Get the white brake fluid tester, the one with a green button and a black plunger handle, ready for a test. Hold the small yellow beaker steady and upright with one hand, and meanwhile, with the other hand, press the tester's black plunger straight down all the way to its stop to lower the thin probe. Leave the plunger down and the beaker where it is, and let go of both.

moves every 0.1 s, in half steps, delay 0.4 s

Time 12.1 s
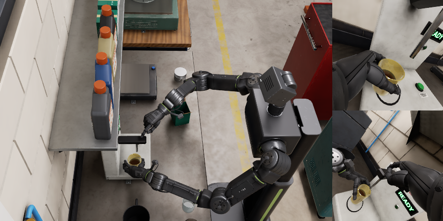C552 R498868501467590473430457442000t528566579i524592602m505534554r492532549l481532546e566868585 L481912487485546587599500517073t513504604i518418605m503417605r490417602l476415588e582892428

Lt500494500i500505500m500505500r500505500
Lt500499500i500499500m500505500r500505500l500506502
Lt500495500i500502500m500501500r500501500l501507502
Lt500489500i500504500
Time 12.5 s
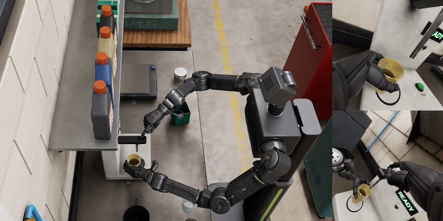C552 R498868501467590473430457442000t528566579i524592602m505534554r492532549l481532546e566868585 L481912487485546587599500517061t513497604i518424605m503424605r490423602l476420590e582892428

Lt500484500i500507500m500501500r500501500
Lm500503500l500501500
Li500508501m500504500l500502500
Li500508500
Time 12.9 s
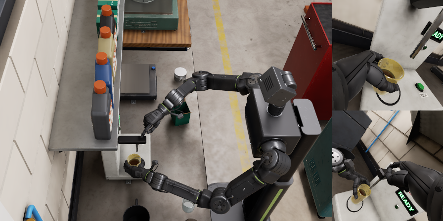C552 R498868501467590473430457442000t528566579i524592602m505534554r492532549l481532546e566868585 L481912487485546587599500517060t513498604i518425605m503426605r490426602l477427592e582892428

hold
hold
hold
R502502498 L506498501
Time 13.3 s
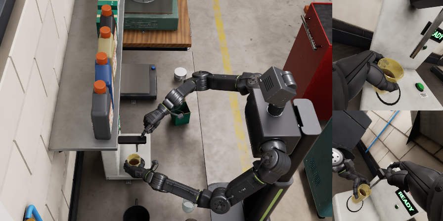C552 R498868501467590473430457442000t528566579i524592602m505534554r492532549l481532546e566868585 L481912487485546587599500517058t513496604i518425606m503425605r489425602l477429592e582892428

R502506498 L506498503
R502512498 L508498503
R504518498
R504526498 L506498501
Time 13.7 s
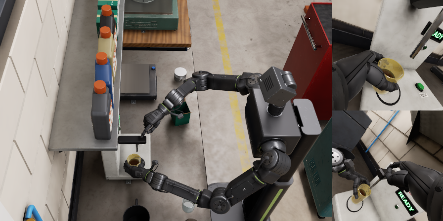C552 R498868501467590473430457442000t528566579i524592602m505534554r492532549l481532546e566868585 L481912487485546587599500517058t513496604i518426605m503425605r489425602l477430592e582892428

R504536498e507508505
R502548498e507504509
R502558500
R502564500i501498501
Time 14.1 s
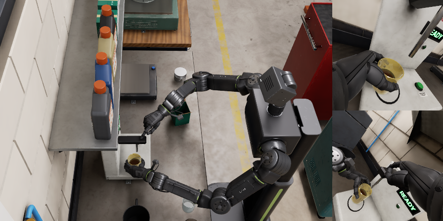C552 R498870501467590473430457442000t528566579i524592602m505534554r492532549l481532546e567869585 L481912487485546587599500517058t513496604i518426605m503425605r489425602l477430592e582893428

R502568500
R502568498i501497501
R500566498
R500560498i500496501
